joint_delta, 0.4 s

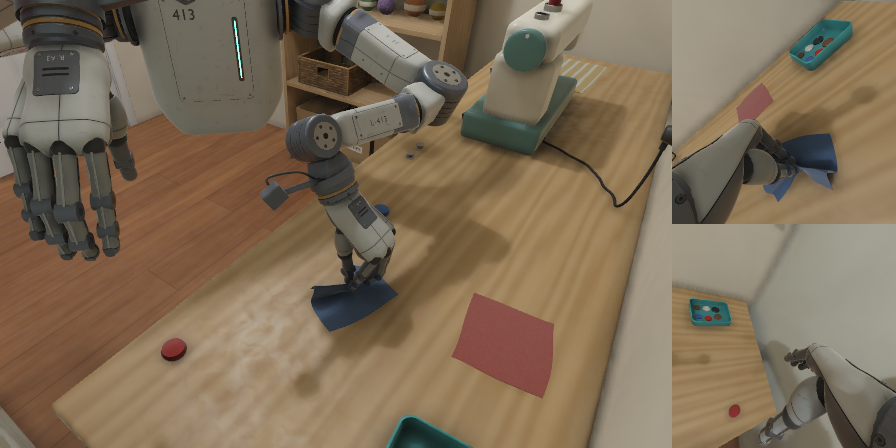R joints 95 27 -70 91 -118 95 -122, 527 -67 259, 0 0 -100, 100 0 0, 96, tips 15 -12 123, 21 106 124, 4 106 125, -13 107 122, -28 104 102. L joints 60 45 -72 111 38 -101 103, 448 191 28, -7 -7 -100, -71 -70 9, 0, tips 14 -38 126, 22 -49 125, 3 -48 127, -13 -47 122, -27 -49 110. Torso joints 482. Camera 890 78 506, -76 14 -63, 17 98 1

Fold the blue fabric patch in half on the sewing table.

L500500500500500500500511t501510499i499485502m500485500r499483500l498481501
